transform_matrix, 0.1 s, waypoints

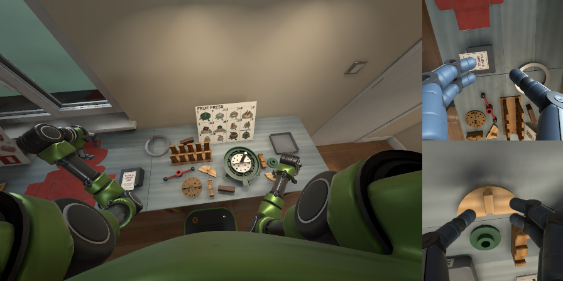R 326 -464 78, 0 9 -100, -3 100 9, 44, tips 0 -31 145, 12 30 146, -12 30 146. L 459 521 356, 3 17 -99, 98 -18 0, 44, tips 0 31 145, 12 -29 146, -12 -30 147. Base. Head -6 59. Camera 100 -6 950, 51 -5 -86, -10 -99 0
right matrix: -1.000 -0.026 0.000 0.326 -0.026 0.995 0.091 -0.464 -0.002 0.091 -0.996 0.078; gripper: 0.044; thumb: 0.000 -0.031 0.145; index: 0.012 0.030 0.146; middle: -0.012 0.030 0.146
left matrix: 0.172 0.985 0.033 0.459 0.970 -0.175 0.169 0.521 0.172 0.003 -0.985 0.356; gripper: 0.044; thumb: 0.000 0.031 0.145; index: 0.012 -0.029 0.146; middle: -0.012 -0.030 0.147
base: 0.000 0.000 0.000
head: -0.101 1.029

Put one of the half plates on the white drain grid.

right matrix: -1.000 -0.025 0.001 0.324 -0.024 0.996 0.087 -0.463 -0.003 0.087 -0.996 0.061
left matrix: 0.177 0.984 0.032 0.459 0.969 -0.179 0.171 0.521 0.173 0.001 -0.985 0.356; gripper: 0.043
head: -0.104 1.030
